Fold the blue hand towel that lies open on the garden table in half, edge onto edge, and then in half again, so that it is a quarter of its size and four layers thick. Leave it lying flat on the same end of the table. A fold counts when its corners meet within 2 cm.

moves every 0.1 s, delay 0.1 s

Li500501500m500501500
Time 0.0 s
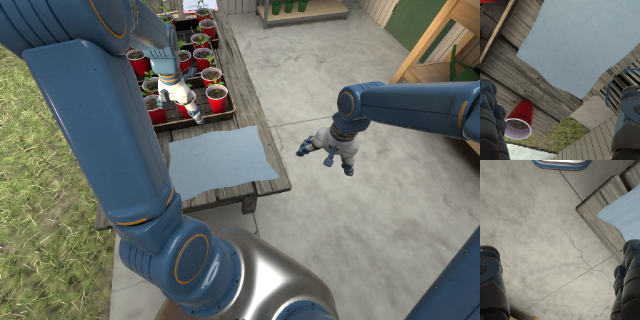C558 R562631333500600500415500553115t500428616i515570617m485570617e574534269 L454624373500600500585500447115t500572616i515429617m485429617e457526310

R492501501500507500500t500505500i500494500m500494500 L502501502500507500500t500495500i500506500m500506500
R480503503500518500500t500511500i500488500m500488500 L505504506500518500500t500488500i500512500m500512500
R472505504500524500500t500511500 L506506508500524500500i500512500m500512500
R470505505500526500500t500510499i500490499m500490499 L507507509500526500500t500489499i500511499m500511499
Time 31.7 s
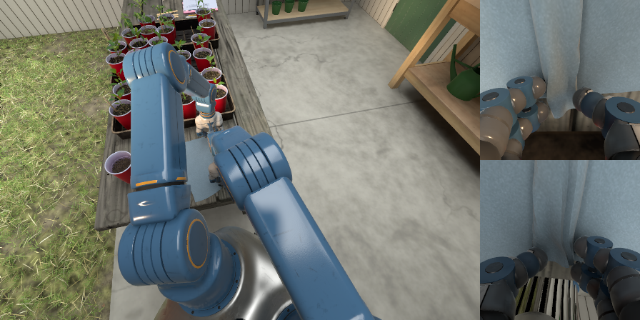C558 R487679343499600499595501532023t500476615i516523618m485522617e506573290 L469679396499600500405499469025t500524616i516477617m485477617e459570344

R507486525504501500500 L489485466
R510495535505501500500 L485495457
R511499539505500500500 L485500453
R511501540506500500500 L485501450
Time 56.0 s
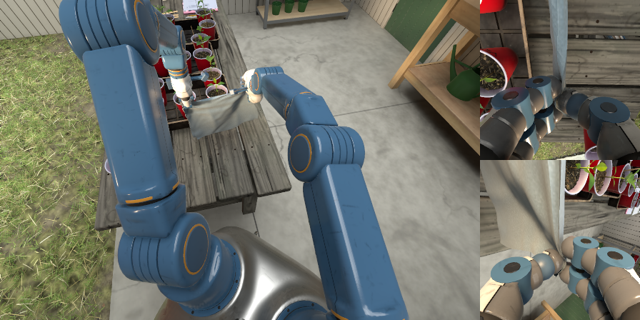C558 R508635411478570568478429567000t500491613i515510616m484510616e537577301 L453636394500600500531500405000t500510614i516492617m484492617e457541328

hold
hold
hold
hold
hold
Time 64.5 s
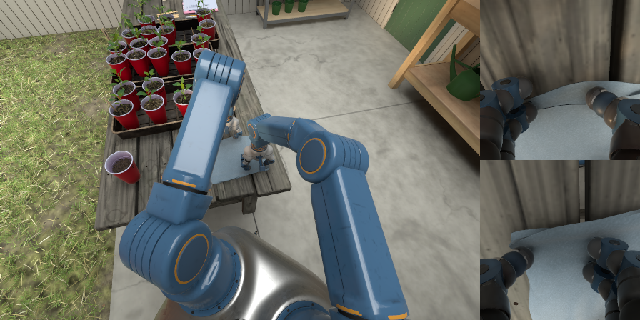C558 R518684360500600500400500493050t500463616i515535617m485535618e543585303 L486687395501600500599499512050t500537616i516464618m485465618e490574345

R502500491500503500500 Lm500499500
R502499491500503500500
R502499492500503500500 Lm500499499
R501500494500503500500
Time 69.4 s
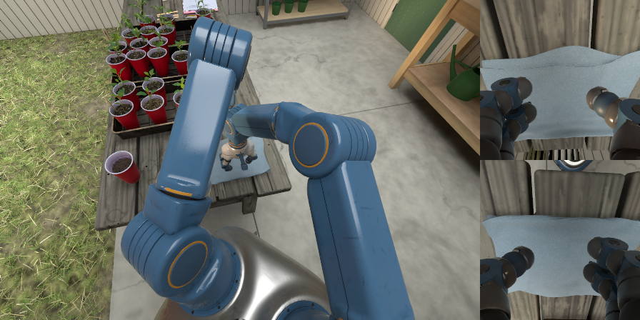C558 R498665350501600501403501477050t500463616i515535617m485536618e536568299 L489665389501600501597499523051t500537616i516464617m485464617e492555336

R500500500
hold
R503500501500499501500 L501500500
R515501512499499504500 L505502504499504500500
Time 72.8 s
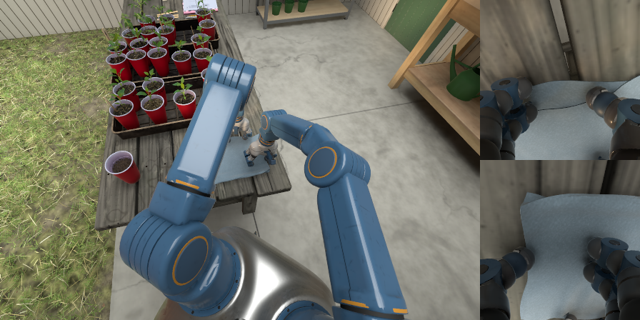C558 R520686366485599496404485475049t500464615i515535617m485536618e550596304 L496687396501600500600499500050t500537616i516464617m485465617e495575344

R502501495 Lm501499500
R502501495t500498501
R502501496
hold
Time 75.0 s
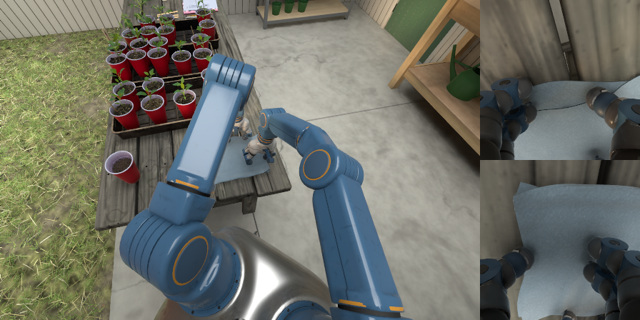C558 R519685368484599496404484476050t500463616i515535617m485536618e548598304 L496687396501600500600499500050t500537616i516464617m485464617e495575344

Rt500499501
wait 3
R500501499
R501501497
R502501495
R503501495 Lm501499501
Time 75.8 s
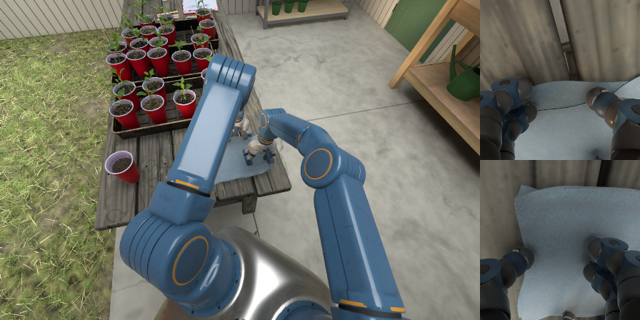C558 R519685367484599496404484476050t500463616i515535617m485536618e549597304 L496687396501600500600499500050t500537616i516464617m485465617e495575344

R503501495t500499500
R502501495
R502501495
R501501496
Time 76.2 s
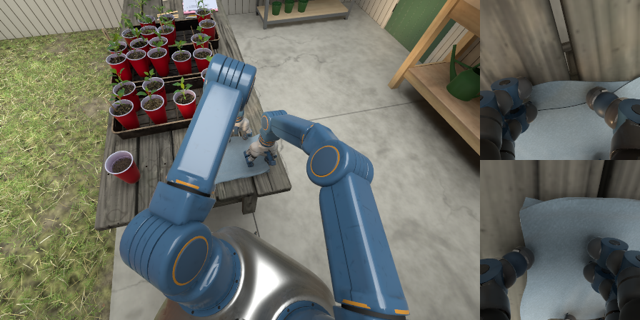C558 R520685365484599496404484476050t500463616i515535617m485536618e551595304 L496687396501600500600499500050t500537616i516464617m485465618e496575344

R501501498t500499500
hold
R500501499
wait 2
R497496503t500498500 Lt500500501m500499500
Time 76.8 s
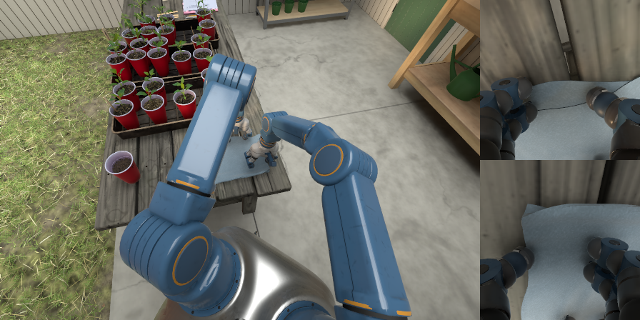C558 R521685365485599496404484476050t500463616i515535617m485536618e552593304 L496687396501600499600499500050t500537616i516464617m485465618e496575344

R495492505
R492493507t500499500
R491499507t500501500
R494504505501501500500
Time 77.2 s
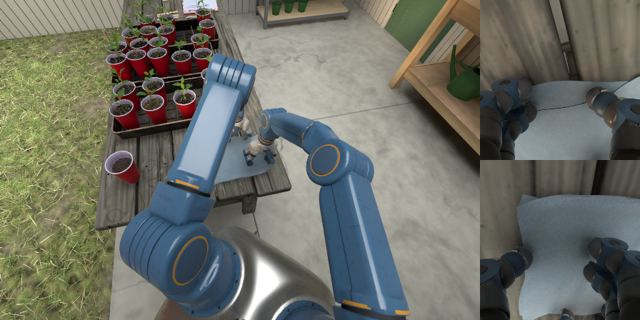C558 R518683366484599495404484476051t500462616i515535617m485536618e550594304 L496687396501600500600499500050t500537616i516464617m485464617e495575344

R498507502 Lt500501500
R500505501500500500500
R500502501
hold
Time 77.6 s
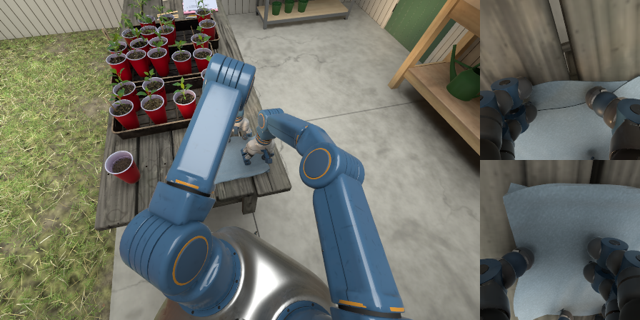C558 R517685368484599496404484477050t500463616i515535617m485536618e548597304 L496687396501600500600499500050t500537616i516464617m485464617e495575344

Lm501499500
Lt500501500
hold
Rt500499501
hold
R500502500
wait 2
R500502499t500498500
R500502497
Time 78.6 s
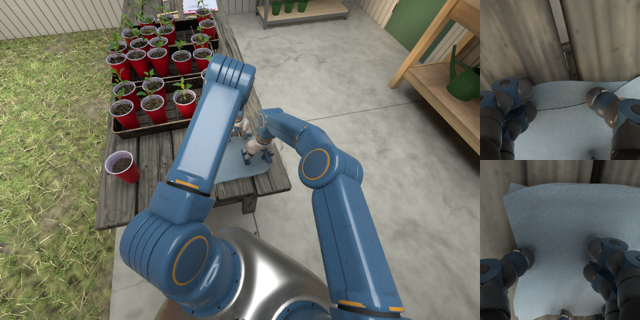C558 R517685368485599496404484477049t500464616i515535617m485536618e547597304 L496687396501600500600499500050t500537616i516464617m485464617e495575344

R501502496 Lm500499501
R502502495
R503502494
R503502494
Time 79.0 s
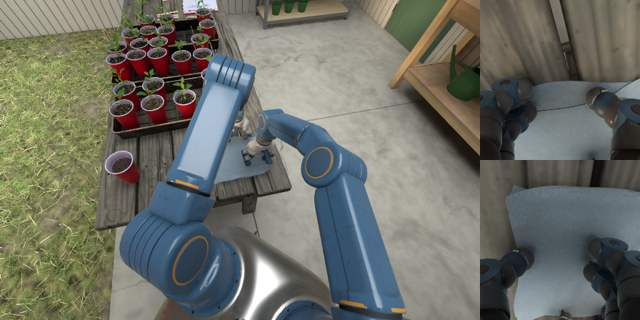C558 R518685367485599496404484476050t500463616i515535617m485536618e549596304 L496687396501600500600499500050t500537616i516464617m485464617e495575344

R502502495
R502502496
hold
R501501498t500498501
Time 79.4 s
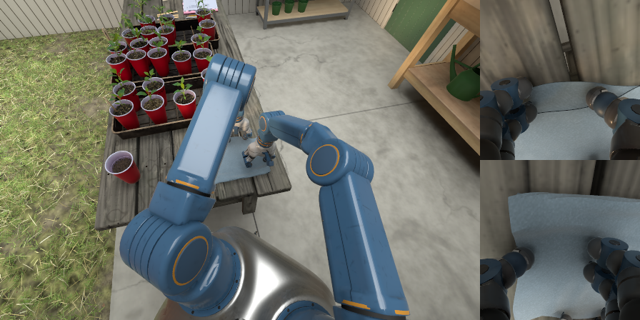C558 R518685365485599497404484476050t500463616i515535617m485536618e551593304 L496687396501600500600499500050t500537616i516464617m485465617e495575344

hold
hold
hold
R501489499 L500496499
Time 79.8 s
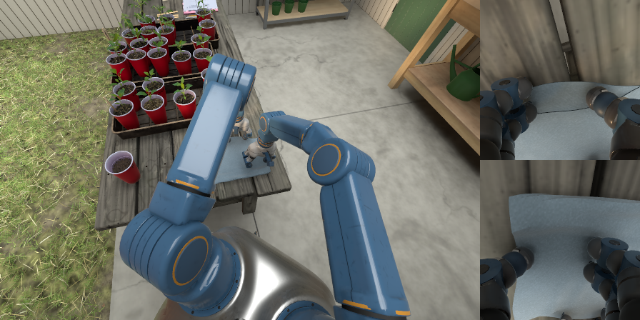C558 R518685365484599496404484476050t500463616i515535617m485536618e551593304 L496687396501600500600499500050t500537616i516464617m485465617e495575344

R499475498t500498500 L499488499500499500500
R491464493500500498500t500500499 L497475497500497500500
R481462486501501495500 L495466492500495500500m500501500
R470469479502502493500t500501500 L491465488501492500500t500499500
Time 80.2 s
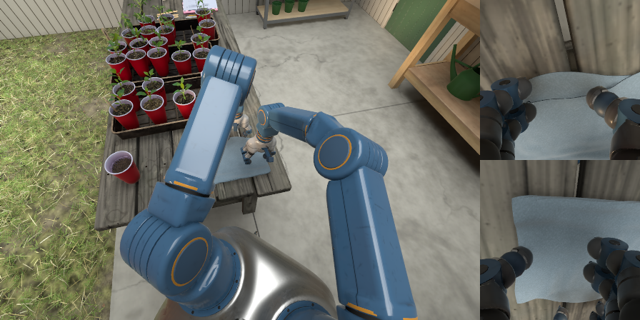C558 R516673362487599497404486476051t500462616i515535617m485536618e551584303 L495679395501600499600499503051t500538616i516464617m485464618e495570342

R463479474501502492500t500501500 L488470485500489500500
R464488474501502492500 L489476485500490500500
R470495478501501493500 L491482488500492500500
R483498487501500496500 L495490493500495500500
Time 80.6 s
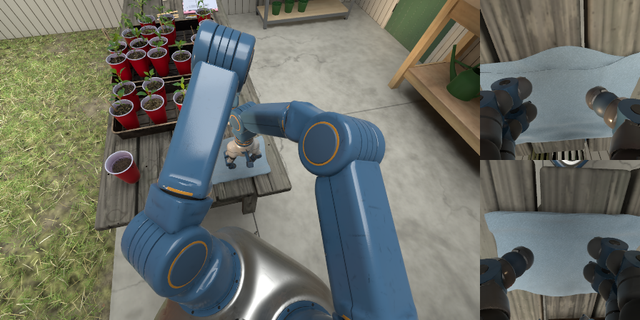C558 R501665352498600499402498479050t500463616i515535617m485536618e540569299 L491667389501600501598499518050t500537616i516464617m485464618e494556337

R495499496500500498500
L501500500
hold
R499502500 L500501498
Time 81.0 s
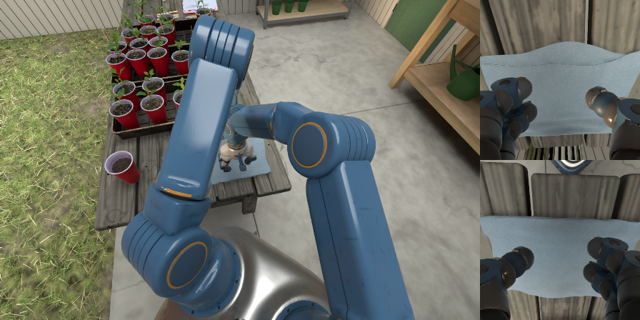C558 R498665349501600500402501479050t500463616i515535617m485536618e535567298 L490665387501600501598499521050t500537616i516464617m485464618e493554335

R499514504500501500500 L503512491
R499526509 L506525484499501501500
R499531508500501501500 L505531486
R500530504 L503529491500501500500
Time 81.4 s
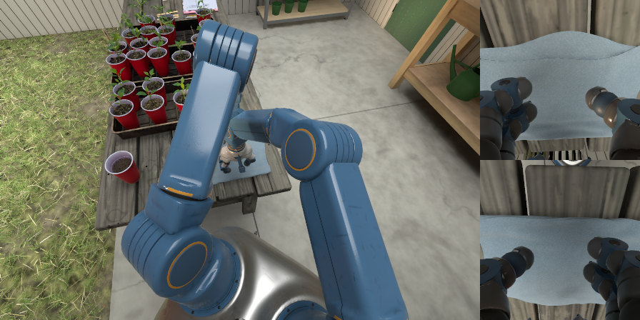C558 R498673352501600499402501480050t500463616i515535617m485536618e534573300 L492673383500600500598500520050t500537616i516464617m485464618e495556336

R500525501 L501524495
R499520500 L500520499
R500515500 L500516500
R500511500 L499511500
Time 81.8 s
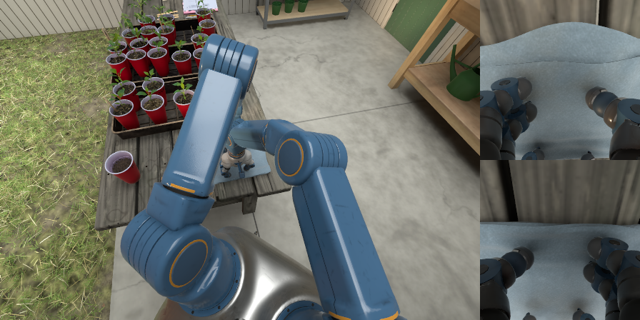C558 R498684353500600499402500481050t500463616i515535617m485536618e532582302 L492683382500600500598500519050t500537616i516464617m485464618e496563339

R500506500 L500506499
hold
hold
hold
R499500500
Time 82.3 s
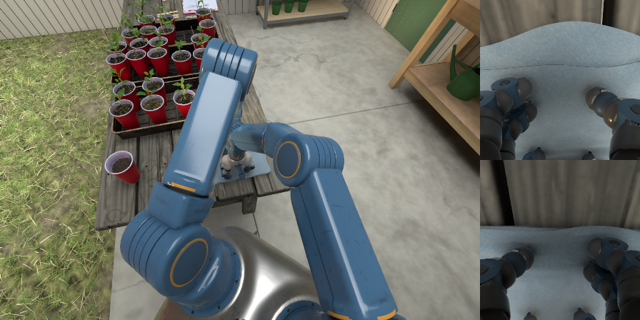C558 R498686353500600500402500481050t500463616i515535617m485536618e532584302 L492686381500600500598500519050t500537616i516464617m485464618e495566341

R499502500 L500501500
R500503499 L500502500
R500504500
R500504500
